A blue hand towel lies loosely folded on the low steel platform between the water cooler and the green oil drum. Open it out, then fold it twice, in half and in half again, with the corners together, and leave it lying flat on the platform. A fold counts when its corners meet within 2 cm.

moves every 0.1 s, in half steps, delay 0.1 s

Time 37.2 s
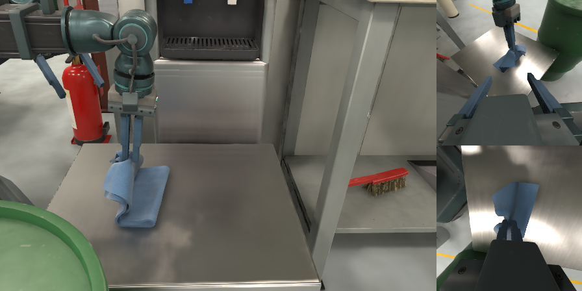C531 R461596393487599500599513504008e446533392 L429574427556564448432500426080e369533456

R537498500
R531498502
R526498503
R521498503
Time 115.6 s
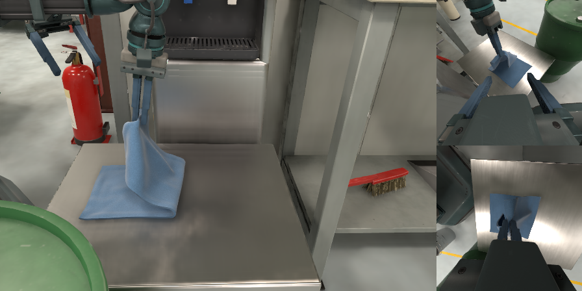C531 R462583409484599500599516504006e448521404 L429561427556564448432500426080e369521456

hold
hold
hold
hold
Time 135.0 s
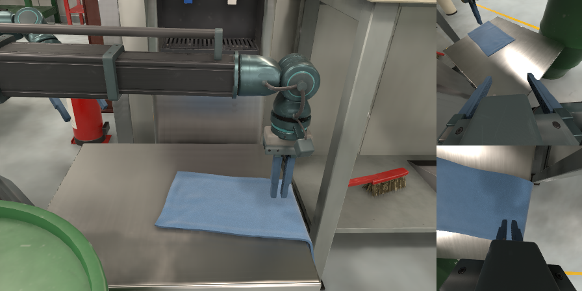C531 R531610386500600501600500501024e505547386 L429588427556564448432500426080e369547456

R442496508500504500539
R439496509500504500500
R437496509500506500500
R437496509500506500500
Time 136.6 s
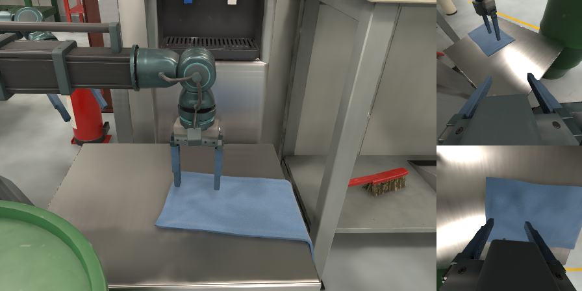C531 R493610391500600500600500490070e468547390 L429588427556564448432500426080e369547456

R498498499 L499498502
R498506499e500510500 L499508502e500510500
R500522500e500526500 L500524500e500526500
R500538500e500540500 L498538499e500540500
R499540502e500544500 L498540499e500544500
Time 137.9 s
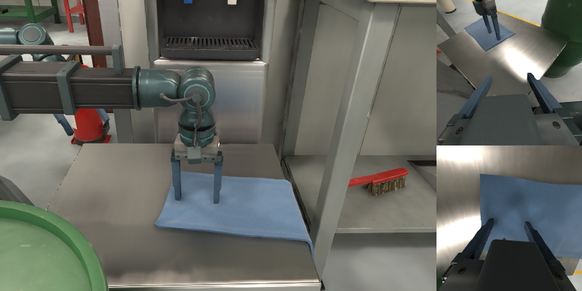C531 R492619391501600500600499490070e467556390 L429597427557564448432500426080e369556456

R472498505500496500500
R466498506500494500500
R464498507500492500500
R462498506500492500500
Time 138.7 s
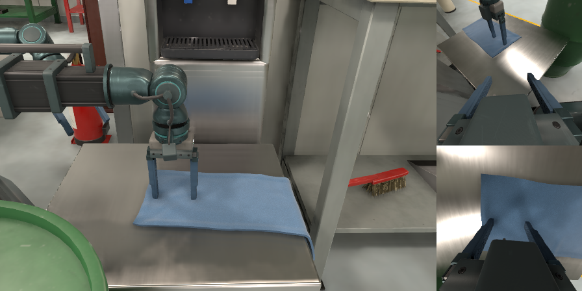C531 R478619394501600500600499500070e453556392 L429597427556564448432500426080e369556456

R455498506502492501500
R455498506500492500500
R454498508500492500500
R456498509500492500500
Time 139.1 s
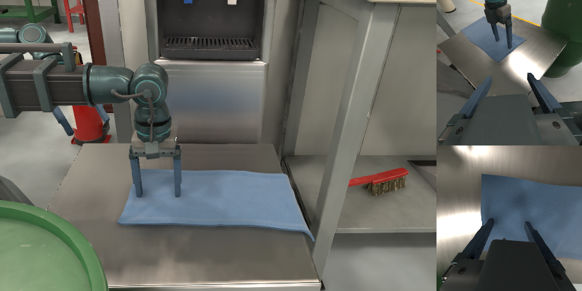C531 R469619395501600500600499506070e445556393 L429597427556564448432500426080e369556456

R461498507500494500500
R466498506500494500500
R470498504
R475498504502496501500
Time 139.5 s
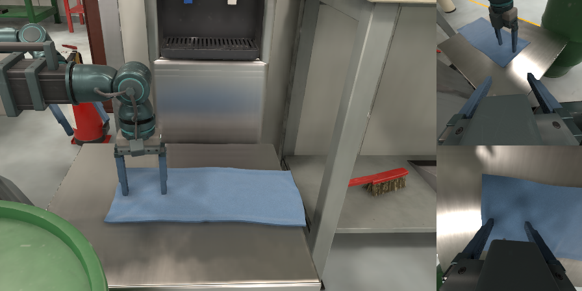C531 R462619396501600500600499510070e438556394 L429597427556564448432500426080e369556456

R483498502
R492498502500498500500
hold
hold
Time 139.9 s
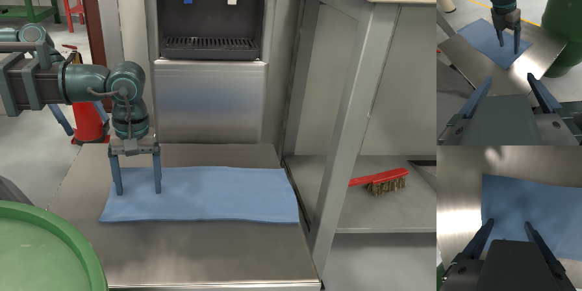C531 R461619396501600500599499511070e436556394 L429597427556564448432500426080e369556456

L500498500
R497488501e500490500 L500488500e500490500
R497474501e500476500 L500474500e500476500
R497462501e500466500 L498462499e500466500
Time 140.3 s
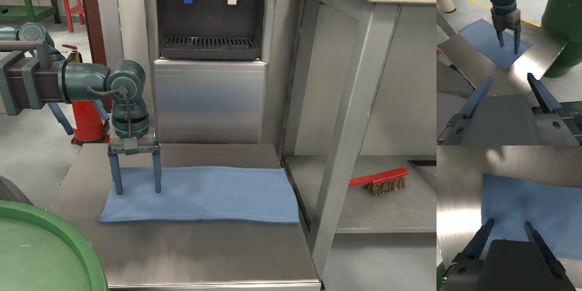C531 R461616396500600500599500511070e436554394 L429594427556564448432500426080e369554456

R500464500e502468501 L498464499e500468500
R500478500e503480499 L498478499e500480500
hold
hold
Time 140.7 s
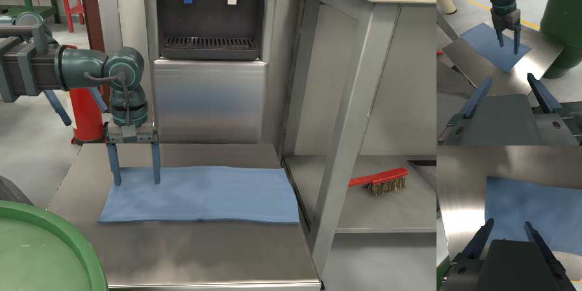C531 R461613396500600500599500511070e436550394 L429590427556564448432500426080e369550456

R497498494500500500462 L504506498503504502460
R494498487 L507514495510508503460
R489498482499502502500 L511520493513512505460
R489498480 L510522490515514506500
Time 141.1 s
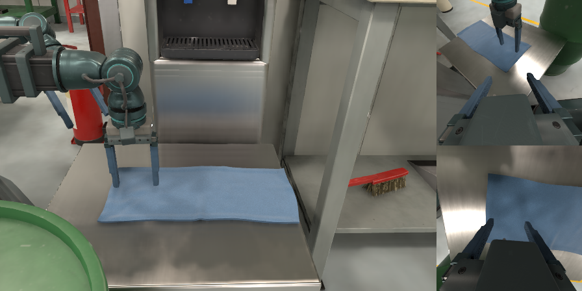C531 R460613394500600500599500510062e435550392 L430593426552569449429503430064e373550455

R488498477500504500500 L513524489517516507468
R488498477 L514526487518516508500
R487498474499502502500 L517528487520518509500
R488498472499502502500 L519528488520518509500
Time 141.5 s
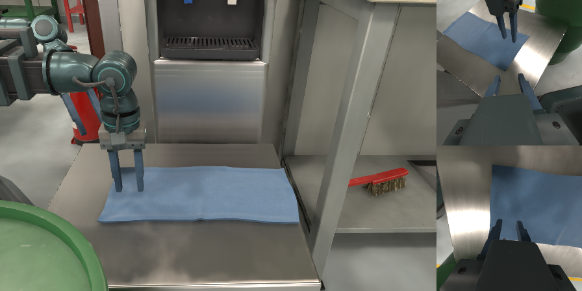C531 R458613389499600500600501508032e433550389 L434599424542578453420507440040e382550451

R487498474499504502500 L520526489522518510500
R486498473 L518526489522520510500
R486498473500502500500 L519526488522520510500
R486498473500502500500 L520524486523520511500
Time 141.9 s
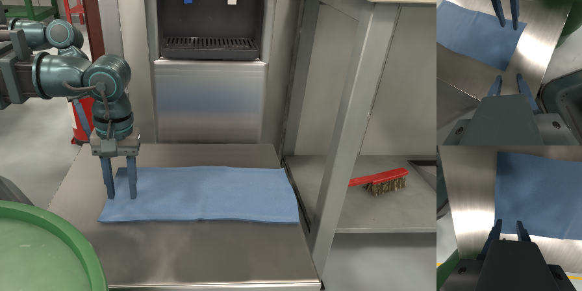C531 R455613383499600500600501506032e431550384 L438605421529588462411509454032e394550445

R488498477499504502500 L521522487523520511500
R488496481 L522518490523522511500
R489496482 L522516490522520510500
R490496485500502500500 L520514489522520510500
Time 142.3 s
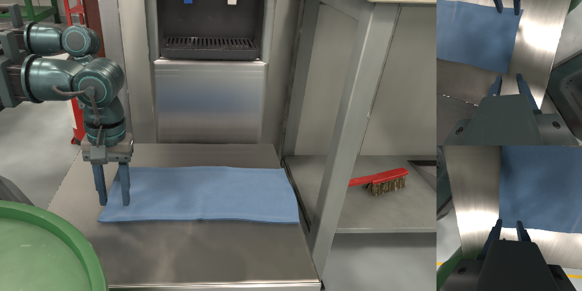C531 R453613379498600500600502505032e429550381 L443609419518595473406508468032e406550437

R494498490 L518512489522520510500
L519508490522518510500
L519506490520518509500
L517504491518516508500
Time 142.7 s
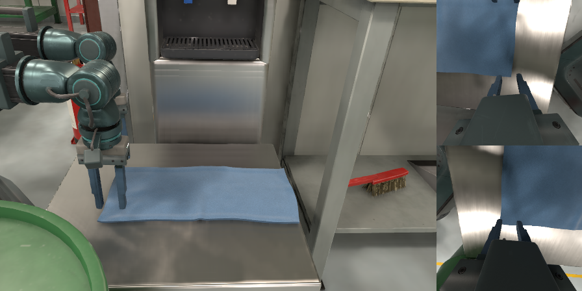C531 R452613378498600500600502504032e429550380 L447612416508599486402505483032e417550428

L514502492517516507500
L513500494517514507500
L513498494515512506500
L512498495511510504500
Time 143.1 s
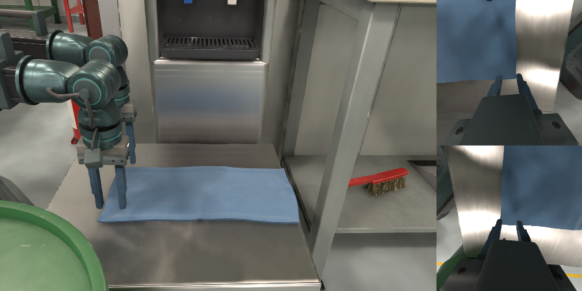C531 R452613378498600500600502504032e429550380 L450613415501600498400501494032e424550421

L508498498505506503500
L503496499502502501500
hold
hold
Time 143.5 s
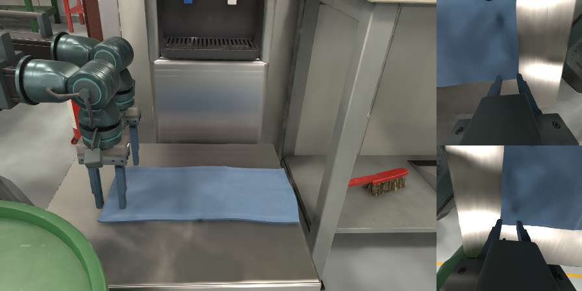C531 R452613378498600500600502504032e429550380 L451613414500600500400500496032e426550419

L497496501
R499498502 L497498501
R499506502e503510499 L500508500e500510500
R500522500e503524499 L500522500e503524499
R500532500e503534499 L500532500e500534500
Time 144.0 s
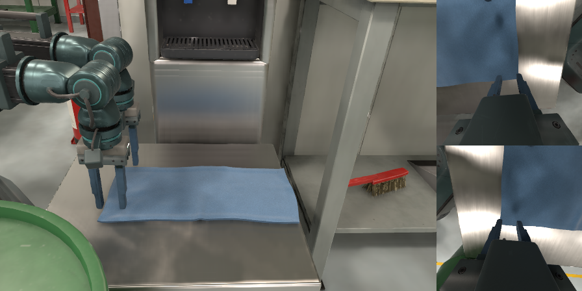C531 R452614378498600500600502504032e429552380 L451614414500600500400500496032e426552419

R500530500e503532499 L497530501e500532500
R497516501e500518500 L497516501e500518500
hold
L500500500
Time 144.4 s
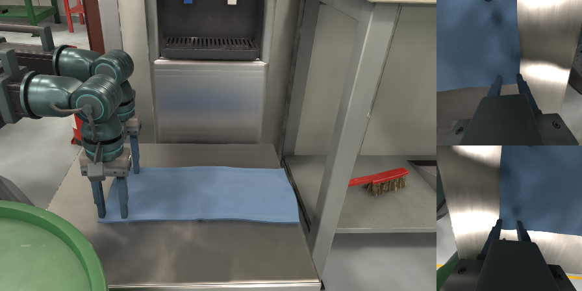C531 R452619378499600500600501504032e428556380 L451619414501600500400501496032e426556419

hold
hold
R498500499501500503495 L500500500500500500495
hold
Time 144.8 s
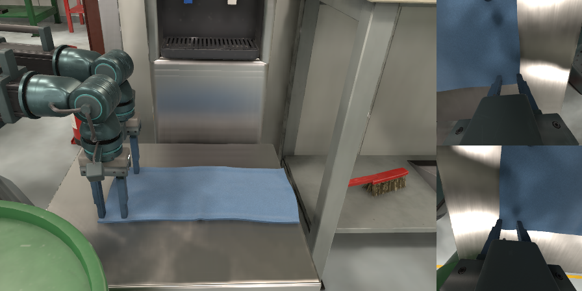C531 R452619378499600500600501504032e428556380 L451619414501600500400501496032e426556419

hold
hold
L500500500500500500497
hold
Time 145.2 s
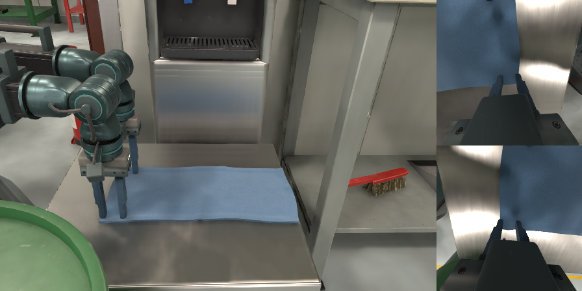C531 R452619378499600500600501504028e428556380 L451619414501600500400501496025e426556419

hold
hold
R497500501499500502495 L500500500499500502496
hold
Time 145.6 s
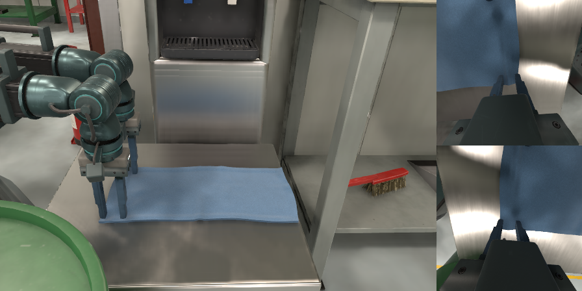C531 R452619378499600500600501504028e428556380 L451619414500600500400500496022e426556419

hold
R500500500501500503497
hold
hold
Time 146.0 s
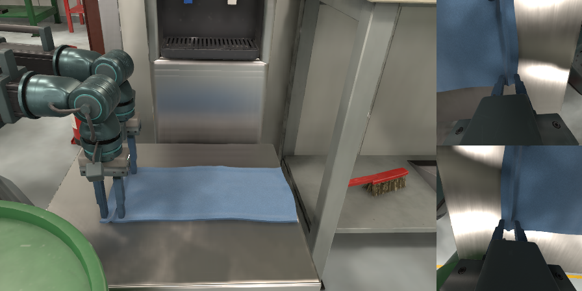C531 R452619378499600500600501504021e428556380 L451619414500600500400500496022e426556419

R498500499501500503495 L500500500500500500495
hold
hold
R497500501499500502500
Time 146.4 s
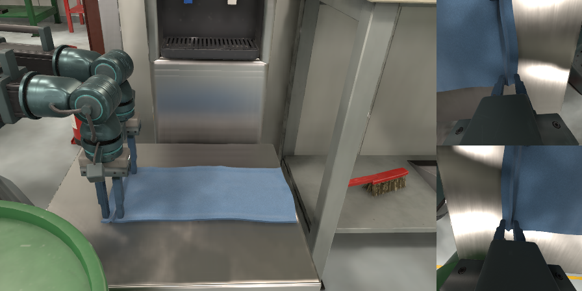C531 R452619378498600501600502504017e429556380 L451619414500600500400500496017e426556419

R497500501499500502495 L500500500500500500495
hold
hold
hold
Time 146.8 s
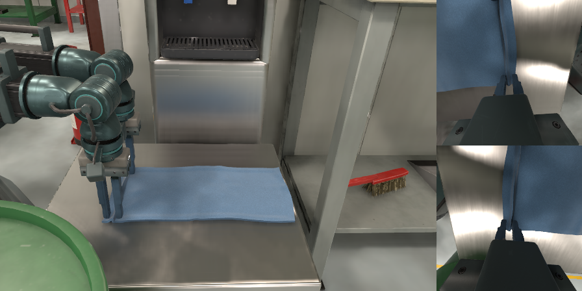C531 R452619378498600500600502504013e429556380 L451619414501600500400501496013e426556419

R500500500501500503496 L500500500500500500496
hold
L500500500499500502497
hold
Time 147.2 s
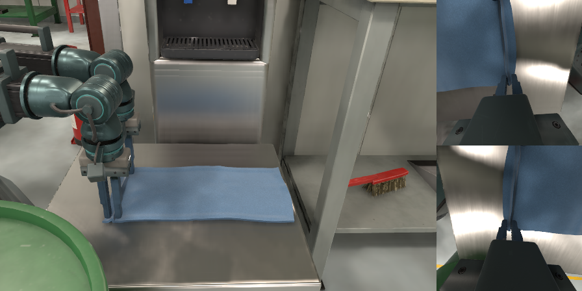C531 R452619378498600501600502504009e429556380 L451619414500600500400500496008e426556419

R498500499500500500497
hold
L502500501500500500497
R500500500499500502500
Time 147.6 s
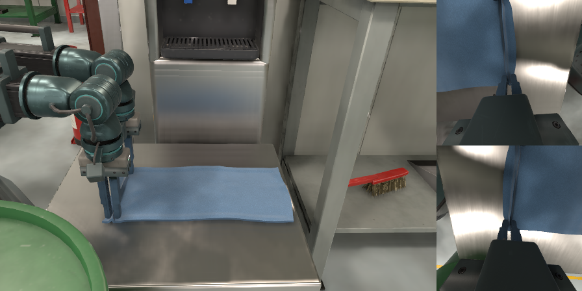C531 R452619378498600501600502504006e429556380 L451619414500600500400500496006e426556419

R500500500499500502497
R500500500499500502505
R500500500500500500505
hold
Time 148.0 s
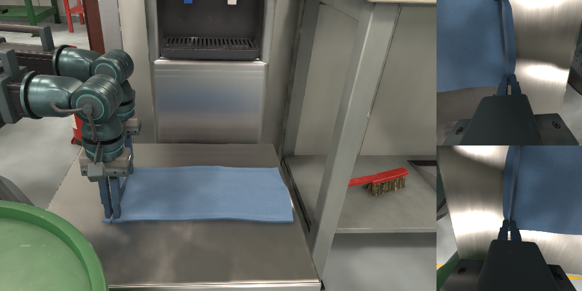C531 R452619378498600500600502504005e429556380 L451619414500600500400500496006e426556419

hold
hold
hold
hold
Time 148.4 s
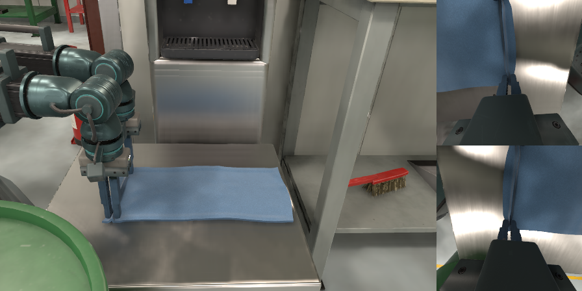C531 R452619378498600500600502504006e429556380 L451619414500600500400500496006e426556419

R500496500 L502498501
R500486500e500486500 L502486501e498486499
R500470500e500470500 L502470501500500500505e500470500
R497452501e500458500 L500452500500500500505e501458498
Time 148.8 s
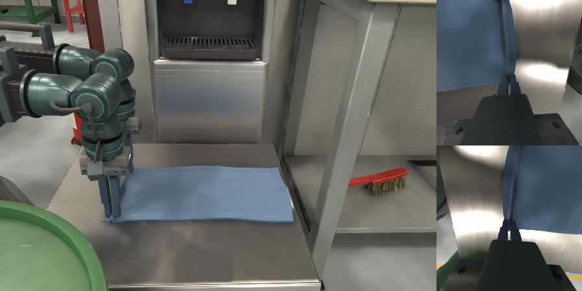C531 R452616378497600500600503504005e429554380 L451616414500600500400500496004e426554419

R497438501e500452500 L499440502500500500505e498452499
R499436502e502452501 L497436501e498452499
R500436500e503452499 L499436502e498452499
R498438499e503454499 L500438500e498454499
